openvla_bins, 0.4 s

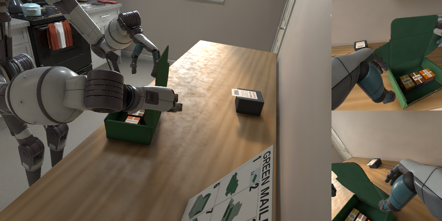R -28 -23 748, -4 15 99, 100 6 4, 59, tips 21 18 153, 30 98 155, 6 98 155. L -96 -174 1051, -17 98 5, -96 -17 20, 71, tips 21 -12 153, 29 -103 155, 5 -103 154. Base. Camera 1416, 7 -85 -52

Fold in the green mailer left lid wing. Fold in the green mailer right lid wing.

128 128 128 128 128 128 127 128 128 128 128 128 128 128 128 128 156 101 145 83 126 146 151 128 128 128 128 128 128 128 128 128 128 128 128
